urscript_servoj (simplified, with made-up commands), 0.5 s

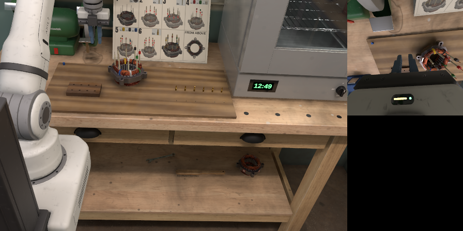R joints 6 38 88 -1 55 -7, 655 -66 148, 0 -1 -100, 2 -100 1, 18. Torso joints 569. Base. Camera -548 -306 767, 77 -6 -63, -1 -100 7
servoj([0.1084, 0.6559, 1.5298, -0.0093, 0.9547, -0.1190])
rq_move(214)
set_torso([0.569])
set_base([0.000, 0.000, 0.0000])

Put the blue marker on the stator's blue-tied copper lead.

servoj([-0.0742, 0.7707, 1.5054, -0.0051, 0.8636, 0.0610])
